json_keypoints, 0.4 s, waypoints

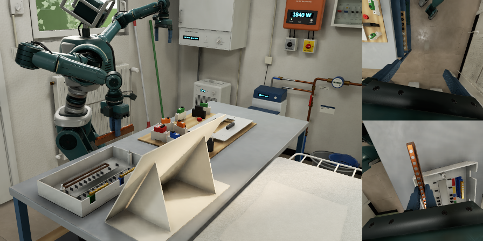R 170 -493 126, 0 0 -100, 72 -69 0, 13. L 446 343 392, 0 0 -100, -57 82 0, 110. Base. Camera 210 -1740 624, 16 93 -34, 99 -16 4
{"right": {"points": [170.3, -493.0, 246.1, 158.4, -481.1, 126.1, 182.5, -504.3, 126.1]}, "left": {"points": [446.5, 343.3, 511.9, 409.2, 396.0, 391.7, 483.7, 289.5, 392.1]}, "base": [0.0, 0.0, 0.000]}

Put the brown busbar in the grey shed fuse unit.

{"right": {"points": [71.7, -605.1, 235.7, 61.7, -596.4, 115.7, 81.7, -614.9, 115.8]}, "left": {"points": [446.9, 343.2, 511.7, 409.5, 396.0, 391.5, 484.1, 289.5, 391.9]}}
